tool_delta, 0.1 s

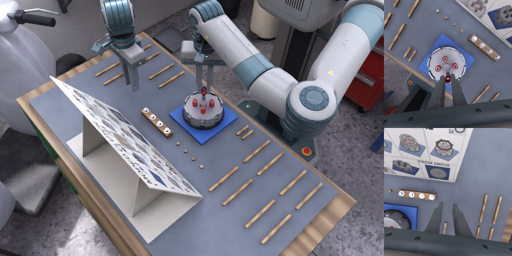R -192 798 761, 0 100 0, -65 0 76, 26. L 33 788 729, 0 100 0, -100 0 6, 16. Camera 909, 0 81 59, 100 1 0

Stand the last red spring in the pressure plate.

R500500500 L501501503500500500493
